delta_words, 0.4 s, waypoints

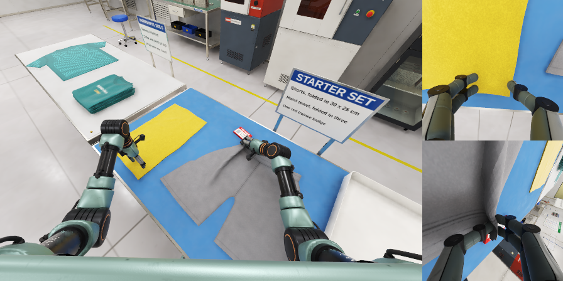R 183 675 511, -36 65 67, -60 -71 36, 0, tips 0 -7 142, 12 11 146, -12 10 146. L -348 662 393, 0 100 0, 78 0 -63, 50, tips 0 34 146, 12 -33 147, -12 -33 147. Base. Head 1 51. Camera 714, 0 78 62, 100 0 0

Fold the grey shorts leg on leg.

R left 21 away 19 tipaway 0t500514493i500484493m500485493 L right 0 open 1t500501500i500500500m500500500 B484480501
